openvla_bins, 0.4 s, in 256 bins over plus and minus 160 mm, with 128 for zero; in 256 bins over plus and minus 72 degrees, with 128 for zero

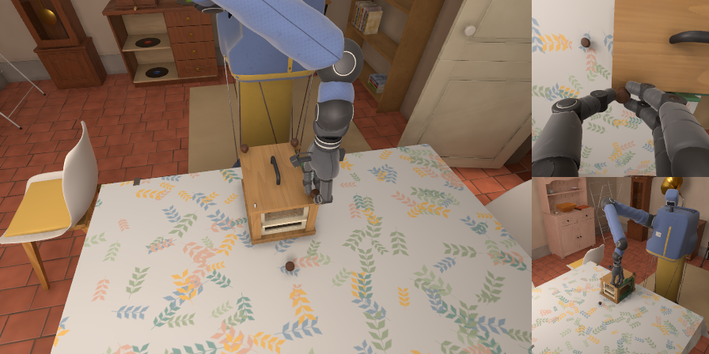R 139 45 763, 0 68 74, -19 -72 66, 13, tips 0 -18 175, 15 18 177, -15 17 177. Base. Camera 785, 0 -68 -73

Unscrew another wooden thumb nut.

129 127 129 128 73 68 0 128 128 128 128 128 128 128 128 128 128 128 128
